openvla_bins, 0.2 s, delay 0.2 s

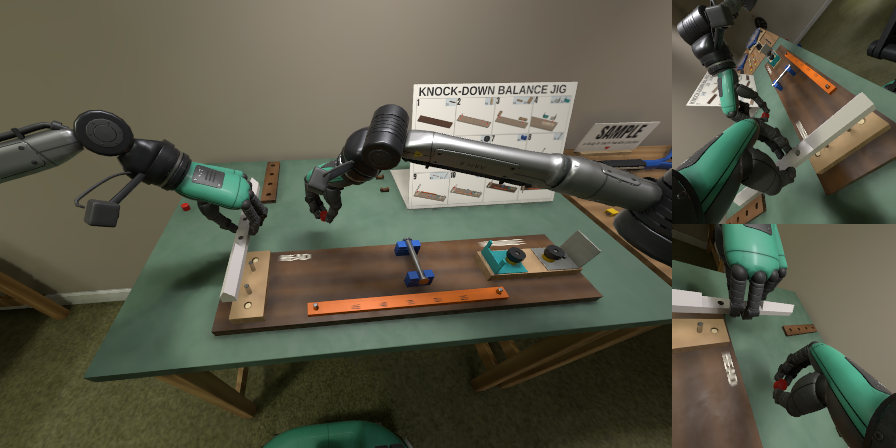R -23 -20 490, -1 70 72, -71 -51 48, 9, tips 15 34 124, 23 58 125, 6 59 125, -11 42 56, -22 42 51. L -174 5 450, 0 56 83, -100 8 -6, 17, tips 15 -31 124, 24 -63 125, 6 -63 125, -10 -43 56, -22 -42 51. Base. Head -5 38. Camera 439, 1 -70 -71

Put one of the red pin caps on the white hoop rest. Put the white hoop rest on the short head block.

129 134 121 128 121 121 0 128 128 128 128 128 128 128 128 128 128 128 128 128 128 128 132 141 118 128 128 128 6 128 128 128 128 128 128 128 128 128 128 128 128 128 128 128 128 128 128 128 128
